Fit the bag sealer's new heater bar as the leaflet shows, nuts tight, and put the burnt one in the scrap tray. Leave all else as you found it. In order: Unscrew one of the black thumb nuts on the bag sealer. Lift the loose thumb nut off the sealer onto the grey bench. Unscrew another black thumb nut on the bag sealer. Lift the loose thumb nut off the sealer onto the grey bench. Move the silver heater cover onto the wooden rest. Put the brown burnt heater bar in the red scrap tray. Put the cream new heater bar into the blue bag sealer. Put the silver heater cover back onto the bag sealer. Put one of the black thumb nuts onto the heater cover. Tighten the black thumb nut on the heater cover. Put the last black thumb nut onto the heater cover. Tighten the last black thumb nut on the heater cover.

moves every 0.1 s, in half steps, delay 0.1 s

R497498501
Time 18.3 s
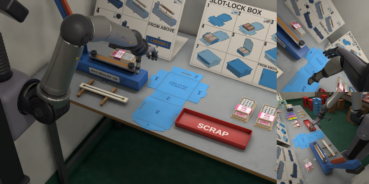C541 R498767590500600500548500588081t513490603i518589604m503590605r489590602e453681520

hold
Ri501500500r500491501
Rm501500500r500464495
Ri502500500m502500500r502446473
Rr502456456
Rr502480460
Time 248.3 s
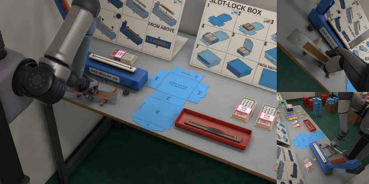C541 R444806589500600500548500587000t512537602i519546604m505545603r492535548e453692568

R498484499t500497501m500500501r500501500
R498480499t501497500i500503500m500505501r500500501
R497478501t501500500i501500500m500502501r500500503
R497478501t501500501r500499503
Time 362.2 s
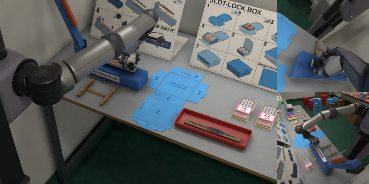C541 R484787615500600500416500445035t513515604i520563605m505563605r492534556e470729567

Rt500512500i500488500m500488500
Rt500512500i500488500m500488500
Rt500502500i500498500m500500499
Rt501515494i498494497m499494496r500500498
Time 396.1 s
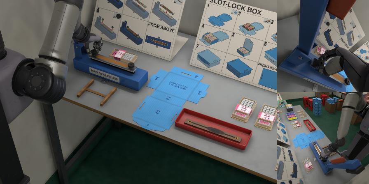C541 R445787637500600500569500572018t512524604i520554605m504554605r491535547e441687570

hold
Rt502514496i499493498m500493498
Rt500503500i500498500m500498500
Rt500499500i500501500m500501500
Rt500498500i500502500m500502500
Rt500497500i500503500m500503500
R498500499t500495500i500505500m500505500r500500501
Rt501494500i500506500m500506500r500499504
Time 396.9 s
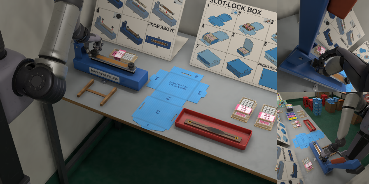C541 R445787637500600500569500572023t512521604i520557605m504557605r491535547e440688570

Rt501496500m501505500r501498505
Rr501499505
Rr500500504
R498498499500494500500r500500503
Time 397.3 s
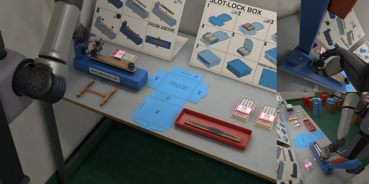C541 R445787637500600500569500572034t512516604i520562605m505563605r492534552e440688570

R498498499500474500500
R500498500500452500500
R501498498500432500500e543492481
R501498498500420500500
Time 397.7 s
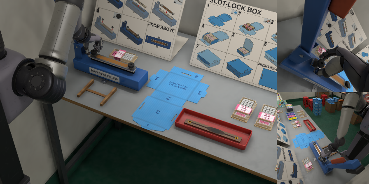C541 R445787637501600500557500582034t512516604i520562605m505563605r492534555e443687569

R502498496500410500500
R502498496499404502500
R500496496499398502500
R501496498500394500500
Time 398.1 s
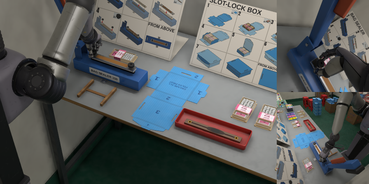C541 R445787637501600500516500599034t512516604i520562605m505563605r492534555e451687566

R501496498500390500500
R503496499500388500500e525534508
R502496496500386500500
R499496497500386500500
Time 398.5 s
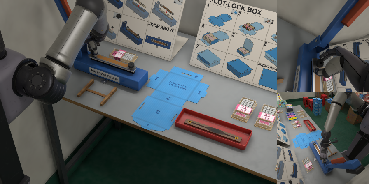C541 R445786637501600500448500585034t512516604i520562605m505563605r492534555e458692566

R499498497499388502500
R498500499497390501500e488572539
R498502499497394501500
R496502498498398499500
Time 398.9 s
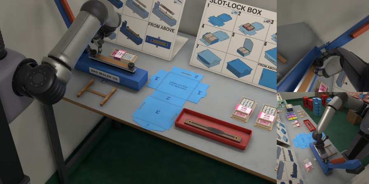C541 R446786637500600501410500544034t512516604i520562605m505563605r492534555e459700569

R495500497500404500500
R495500497500412500500
R496500500500422500500
R496500500500434500500
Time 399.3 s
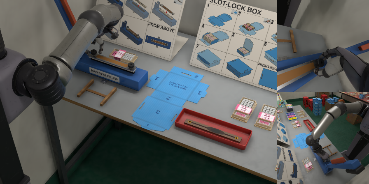C541 R445787637500600500402500483034t512516604i520562605m505563605r492534555e452718578

R496500500500456500500
hold
hold
hold
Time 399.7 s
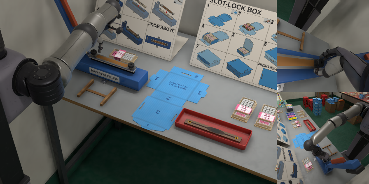C541 R445787637500600500409500459034t512516604i520562605m505563605r492534555e447729580

hold
hold
Rt500508500i500492500m500491500
Rt500503500i500498500m500498500
Rt501510498i499495499m500495498r500500499
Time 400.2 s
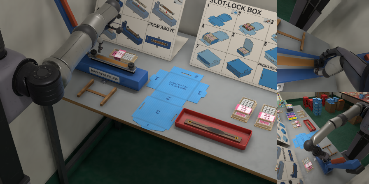C541 R445787637500600500409500459027t512519604i520559605m505559606r492534555e446730580

Rt500504500i500494500m500494500r500500501
Ri500496500m500495500
Rt500499500i500501500m500501500r500500501
R499498497t501508498i499498499m500498498r500500499
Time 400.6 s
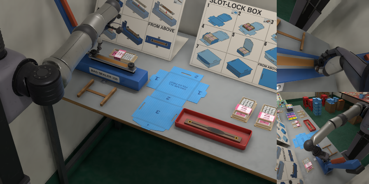C541 R445787637500600500409500459021t513522604i520556606m505556606r492534556e446730580

Rt502517495i499493498m500494497r500500497
Rt502521493i499490497m499491497
Rr500500497
Rt502520493i499489497m500490497
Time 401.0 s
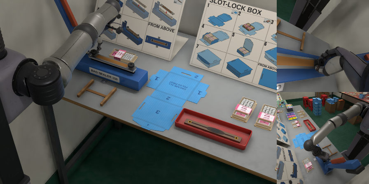C541 R445787637500600500409500459018t513524604i520555605m505555604r492534553e447728580

Rr500500498
R498498499500510500500r500500498
R498498499498528499500t502521493r500500498
R499498497500548500500
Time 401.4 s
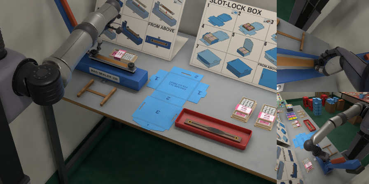C541 R445787637500600500408500461018t513524604i521555605m506555605r492534551e447728580

R497496496500562500500r500500498
R497498496500572500500
R498498499500580500500
R498498499500588500500m499490496r500501499
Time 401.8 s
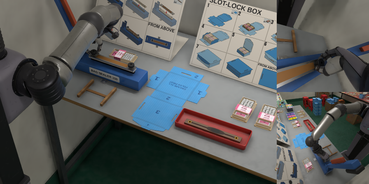C541 R445787637500600500400500496018t512524604i521554605m506555605r492534549e454714576

R498498499500592500500e520420463
R498498499500596500500
R497498501500600500500
R497498501500602500500t504521492r500501499
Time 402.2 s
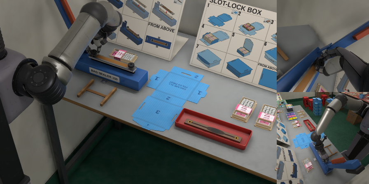C541 R445787637500600500412500547018t512524604i521554605m505555605r492535548e458702570

R497498501501602498500
R497498501501602498500
R497498501501604498500
R497496501501602498500
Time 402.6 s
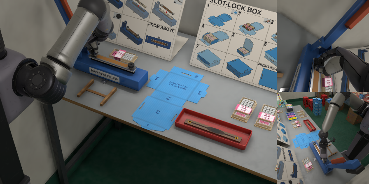C541 R445787637500600500452500588018t513524604i521554605m505555605r492536547e458692566

R497496501500600500500
R497498501500596500500e455480510
R498498499501594498500
R498498499501590498500
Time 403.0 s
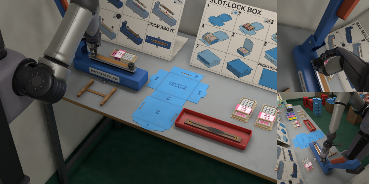C541 R445787637499600500515500599018t513524604i521554605m505555605r492536547e451687566

R497498501501584498500
R497498501501578498500
R497498501500570500500
R498498499500556500500
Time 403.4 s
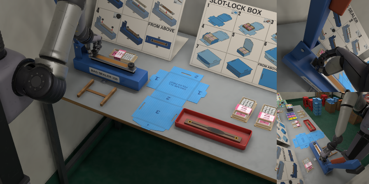C541 R445787637500600500554500584018t513524604i521554605m505555605r492536547e443686569

R498498499500534500500
hold
R498498499
hold
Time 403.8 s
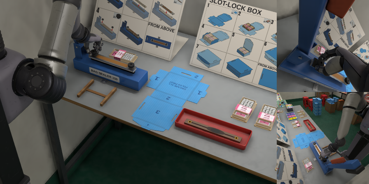C541 R445787637500600500569500572018t513524604i521555605m505555605r492536547e439687570

hold
Rt502512496i498494498m500495498
Rt500501500i500499500m500499500
Rt500499500i500501500m500501500
Rt500498500i500503500m500502500
Rt500497500i500504500m500504500
Rt500494500i500507500m500506500r500499502
Rt500494500i500505500r500499504
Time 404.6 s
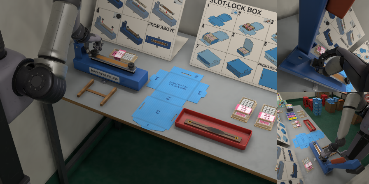C541 R445787637500600500569500572025t513521604i521559605m505559605r492536547e439687570

Rt500496500r500498505
Rr500499505
Rr500500504
R498498499500490500500r500500503
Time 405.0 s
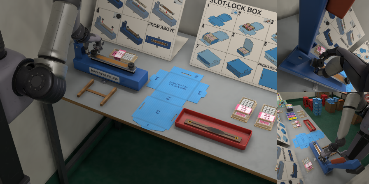C541 R445787637500600500569500572034t512516604i520563605m505563605r492534552e439687570

R498498499500470500500
R500498500500448500500r500500501
R500500500500430500500
R498500499500418500500
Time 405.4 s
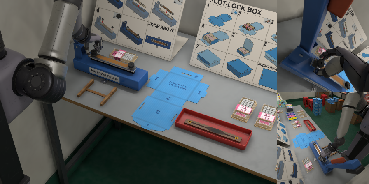C541 R445787637500600500559500581034t512516604i520563605m505563605r492534555e441686569

R499500497500408500500
R499498497500402500500
R502496496500396500500
R503496499500392500500
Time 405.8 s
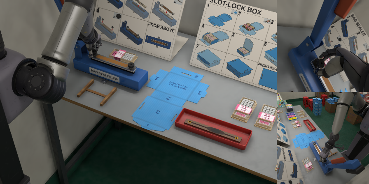C541 R445787637500600500506500600034t512516604i520563605m505563605r492534555e453687565

R503496499500390500500e539530497
R501496498500388500500
R501496498500386500500
R499496497500386500500
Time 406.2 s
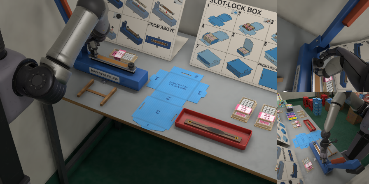C541 R445786637500600500452500588034t512516604i520563605m505563605r492534555e458691565

R499498497500388500500
R497500496498392499500
R496500498497396501500
R496502498498400499500
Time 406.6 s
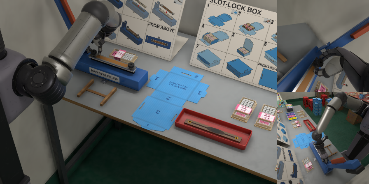C541 R445786637500600501409500541034t512516604i520563605m505563605r492534555e460701569

R496502498499406502500
R496502498500414500500
R496500500500424500500
R496500500498438499500
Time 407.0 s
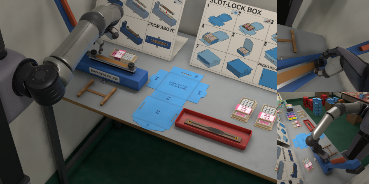C541 R445787637500600500401500486034t512516604i520563605m505563605r492534555e454716576

R496498498498460499500
hold
hold
hold
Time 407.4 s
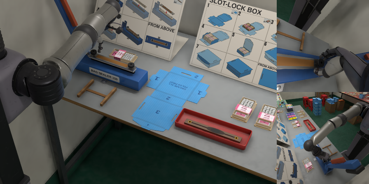C541 R445787637500600500409500459034t512516604i520563605m505563605r492534555e447730580

hold
Rt500501500i499498500m500498500
Rt500510500i499490500m500490500
Rt500512500i500488500m500489500
Rt500502500i500499500m500499500
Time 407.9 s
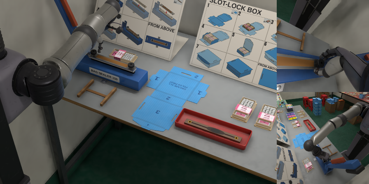C541 R445787637500600500409500459024t512520604i520557606m505557606r492534555e446730580

Rt501506498i500498499m500498498r500500499
R498500499t501515495i499494497m500493496r500500497
Rt502521493i498490497m499490496
hold
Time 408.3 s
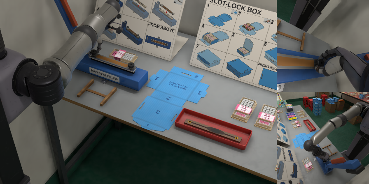C541 R445787637500600500409500459019t513524604i520555605m505556605r492534553e446730580

Rt502520493i498490497m499489496r500500498
R497498501500514500500i499490497r500500498
R497498501500532500500t501520493r500500498
R498498499502554501500m501491497r500500498
R498498499502568501500e550398471
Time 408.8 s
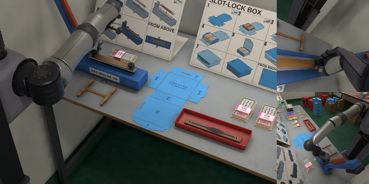C541 R445787637500600499406500465018t513524604i520555605m504555604r492534551e449726579

R498498499502576501500r500501498
R497498501500584500500
R497498501500588500500
R497498501500594500500m499490496r500501499
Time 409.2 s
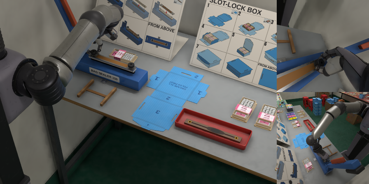C541 R445787637500600500400500505018t512524604i520555605m506555605r492535548e456711574

R497498501500596500500
R497498501500600500500
R497498501500602500500
R497498501501604498500
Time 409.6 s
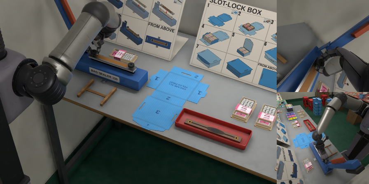C541 R445787637500600500417500556018t512524604i520554605m505555605r492536548e460699568

R497498501501604498500
R497498501501604498500
R499498502500602500500
R499498502500600500500e448472511
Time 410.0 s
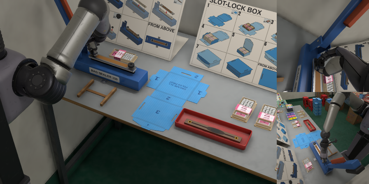C541 R445787637500600500464500593018t512524604i520554605m505555605r492536548e458690564

R497498501501596498500
R497498501499592497500e425482522
R497498501499586497500
R498498499500582500500
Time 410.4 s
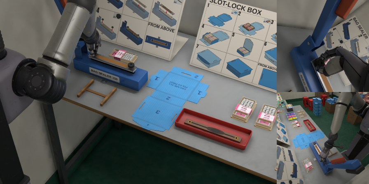C541 R445787637500600500519500598018t511524604i520554605m505555605r492536548e449686566

R498498499500574500500
R498498499500568500500e477512516
R498498499500550500500
hold
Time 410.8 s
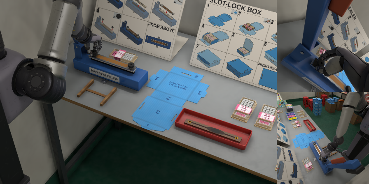C541 R444787637500600500560500580018t511524604i520554605m505555605r492536548e439686570

Rt505520493r500501499
hold
hold
Rt502513496i499494498m500494498
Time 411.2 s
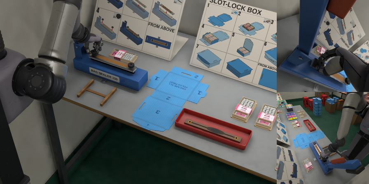C541 R445787637500600500569500572018t512524604i520554605m505555605r492536547e439687570

Rt500503500i500498500m500498500
Rt499499500i500501500m500501500
Rt500498500i500502500m500502500
Rt500497500i500503500m500503500
Rt500495500i500505500m500505500r500499501
Rt501495500i500506500m500506500r500498505
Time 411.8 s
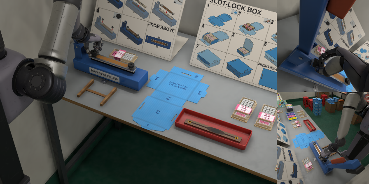C541 R445787637500600500569500572023t512521604i520557605m505558605r492537547e439687570

Rt501496500m500504500r500497505
Rr500498506
Rr500499504
R498498499500494500500r500500503
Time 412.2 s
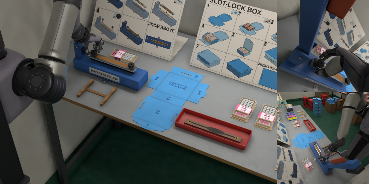C541 R445787637500600500569500572034t512517604i520563605m505563605r492534552e439687570

R498498499500474500500
R501498498501452498500m501500500r500500501
R501500498501432498500e542492482
R499500497500420500500
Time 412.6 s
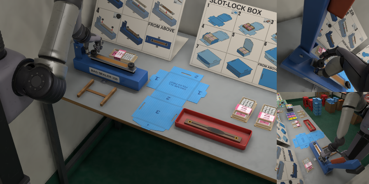C541 R444787637500600500560500580034t512516604i520563605m505563605r492534555e441686570

R499500497498410499500
R501498498500404500500
R501496498500398500500
R501496498500394500500
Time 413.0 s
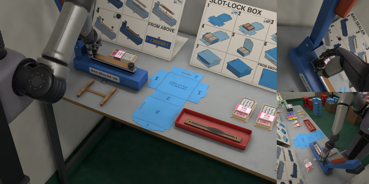C541 R445787637500600500515500599034t512516604i520563605m506563605r492533555e450686566

R502496496500390500500e538526496
R502496496500388500500
R501496498500386500500
R500496500500386500500
